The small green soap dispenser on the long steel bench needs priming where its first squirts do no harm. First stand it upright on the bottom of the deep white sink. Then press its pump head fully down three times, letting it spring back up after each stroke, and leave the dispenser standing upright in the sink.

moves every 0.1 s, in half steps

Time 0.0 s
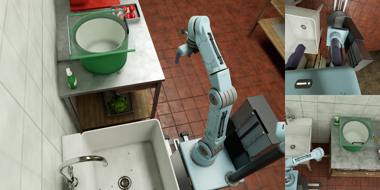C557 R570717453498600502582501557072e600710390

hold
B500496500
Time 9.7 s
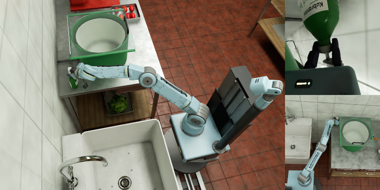C557 R400781468423555533461500408030e520755447

R531464486
R520478492
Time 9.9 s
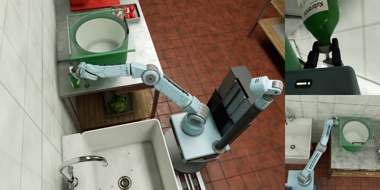C557 R403778466423555533461500408030e524751448

hold
hold
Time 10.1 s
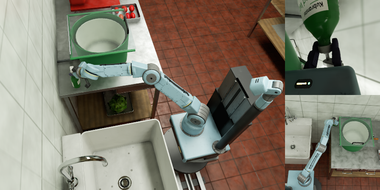C557 R404778466423555533461500408030e525749448

R500498500
hold
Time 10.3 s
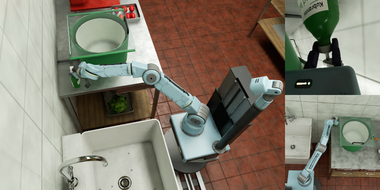C557 R404778466423555533461500408030e524749448

hold
R500498498
R500496498
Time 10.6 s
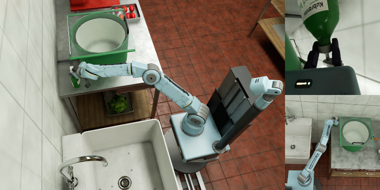C557 R404777466423555533461500408030e524749448

hold
hold
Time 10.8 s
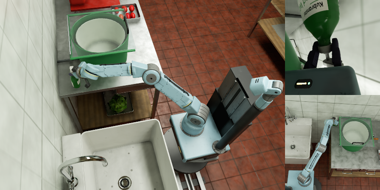C557 R404777466423555533461500408030e524749448

hold
R517492477500498500500
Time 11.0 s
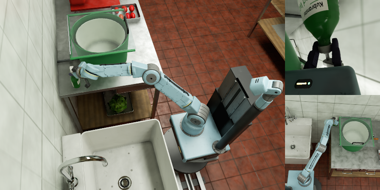C557 R404777466423555533461500408030e524749448

R534486449
R545486423500496500500
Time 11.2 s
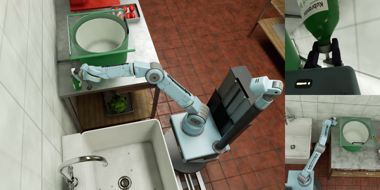C557 R408775459423555532462500408030e528744446

R546496409500494500500
R549500403500494500500
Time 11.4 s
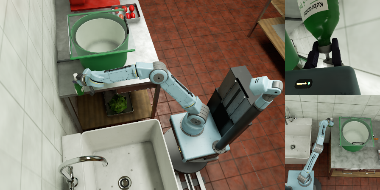C557 R413775449422555530464500407030e533737441

R549498401500494500500e538454458
R547500403500494498500
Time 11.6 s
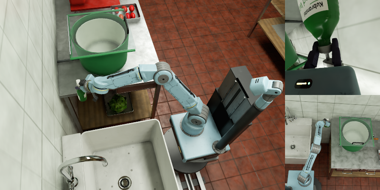C557 R418775440421555528466500406030e537732436

R547500403500494498500
R548498399500494500500
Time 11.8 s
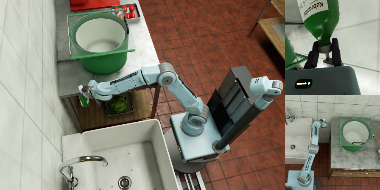C557 R424776427421555526468500405030e541728431

R550498399500494500500
R549500401500494500500
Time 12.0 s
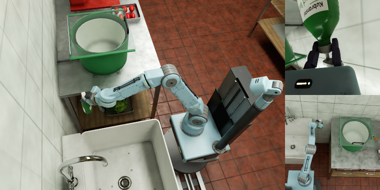C557 R429776417420555525470500405030e544725426

R547500401500494500500e525480464
R547500401500494500500e521484465
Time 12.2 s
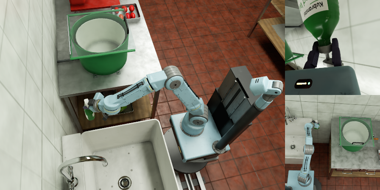C557 R434776406420555523472500404030e547723422

R547502403502494500500e519488465
R548508399502494500500
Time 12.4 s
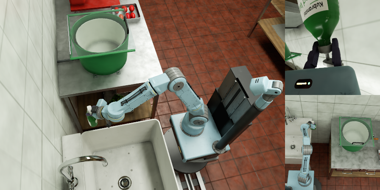C557 R440776395419555521475500403030e550721418

R547516401500494500500
R544528407500494500500
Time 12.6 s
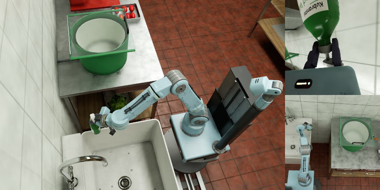C557 R445778385419555519477500403030e551720414

R543540412500494500500
R538558420500492498500
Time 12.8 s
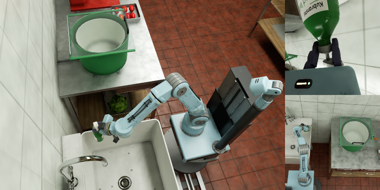C557 R449784375418555518479500402030e551721410

R533572431500492498500
R527586444500494500500
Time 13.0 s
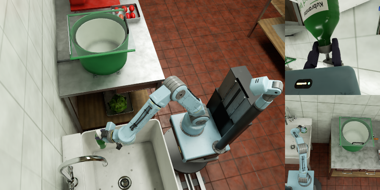C557 R452790370418555516481500402030e549722406

R522594457500494500500
R516604470500494500500
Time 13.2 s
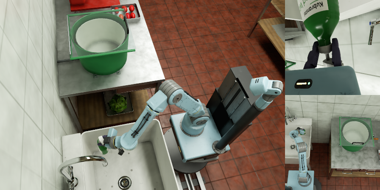C557 R455803364418555513484500401030e545725403

R510606481500496500500e446544482
R506606489500496498500
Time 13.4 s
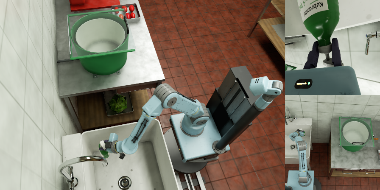C557 R455815362417555512485500401030e540730400

R505606497500496498500
R503606496500496500500
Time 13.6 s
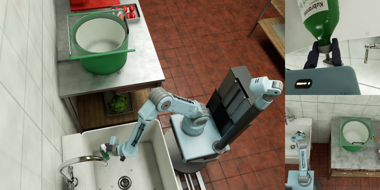C557 R456826362417555511487500401030e534736399

R502606498500496500500
R502608498500496500500
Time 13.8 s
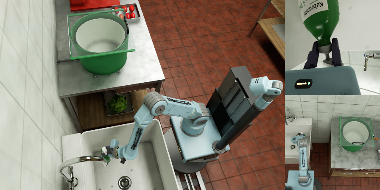C557 R456838362417555510488500401030e527743397

R503606496500496500500
R503604496500496500500
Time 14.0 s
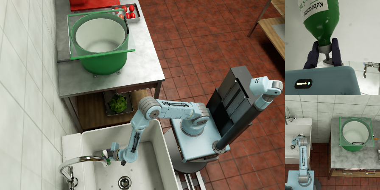C557 R456850361417555508490500400030e522751394

R504596499500496500500
R504578499500496498500
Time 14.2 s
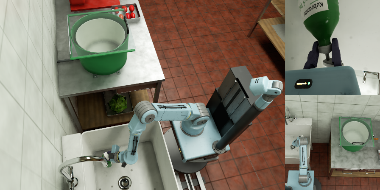C557 R456861361417555507492500400030e517759393

R502556498
R500540500
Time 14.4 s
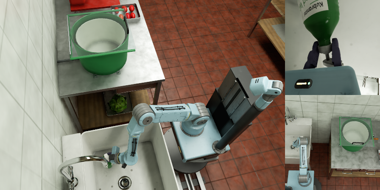C557 R456866361417556506492500400030e514764392

R500530500
R502514500
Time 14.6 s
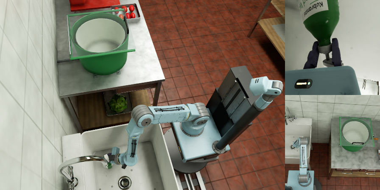C557 R456868361417555506492500400030e513767391

hold
R502504500500500500500
